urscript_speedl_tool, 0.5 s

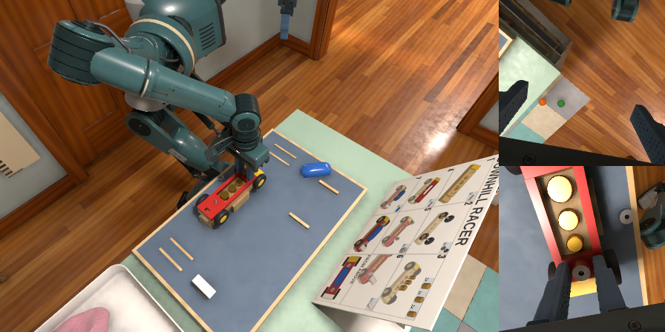R -12 666 467, -1 100 0, -73 -1 68, 25. L 104 486 851, 0 100 0, 20 0 98, 110. Base. Camera 758, 0 81 59, 100 0 0

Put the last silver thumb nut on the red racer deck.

speedl(in_tool([0.002, 0.007, -0.057, 0.01, 0.00, -0.23]), a=5) # right
rq_move(184) # right
speedl(in_tool([0.000, 0.000, 0.000, 0.00, 0.00, 0.00]), a=5) # left
rq_move(0) # left
set_base([0.000, 0.000, 0.000])
